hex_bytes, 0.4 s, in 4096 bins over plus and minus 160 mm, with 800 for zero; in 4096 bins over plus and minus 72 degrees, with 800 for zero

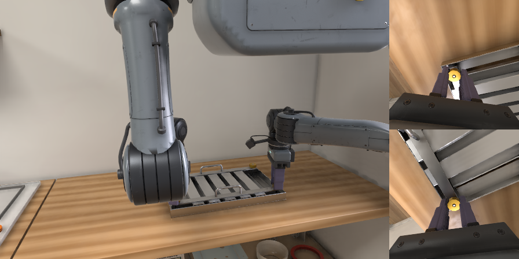R 253 407 832, 0 100 0, 4 0 100, 26. L -68 408 754, 0 100 0, 23 0 97, 25. Base. Camera 458, -1 26 97, 100 3 0

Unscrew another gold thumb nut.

80A8007FE80180224CD5B8128007FE7FF7FC246D7A800800800
